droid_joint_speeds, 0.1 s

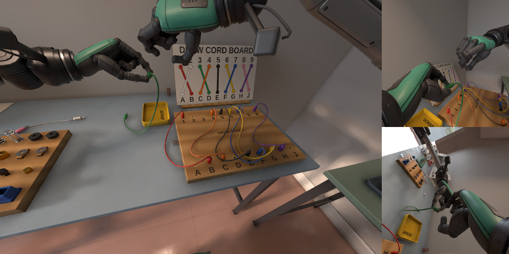R joints 118 54 -72 114 105 -47 -31, 529 -25 1079, 54 28 -79, -1 95 33, 13, tips 17 27 107, 17 67 108, 6 44 74, -10 40 66, -22 39 59. L joints 99 59 -75 108 145 -24 -19, 556 25 1036, -4 -84 -54, -69 42 -60, 1, tips 15 -35 124, 16 -58 125, 7 -45 63, -10 -43 55, -22 -42 51. Torso joints 130. Base. Camera 214 -18 1166, 71 -18 -68, -19 -98 6

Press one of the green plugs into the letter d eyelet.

[-0.04, -0.09, -0.04, -0.12, -0.04, 0.04, -0.08, 0.86, 0.000, 0.000, 0.000, 0.000, 0.000, 0.000, 0.000, 0.000, 0.000, 0.000, 0.000, 0.000, 0.000, 0.000, 0.000, -0.42, -0.41, 0.60, -0.27, -0.04, -0.29, -0.27, 1.00, 0.000, 0.000, 0.000, 0.000, 0.000, 0.000, 0.000, 0.000, 0.000, 0.000, 0.000, 0.000, 0.000, 0.000, 0.000, -0.005, 0.000, 0.000, 0.00]
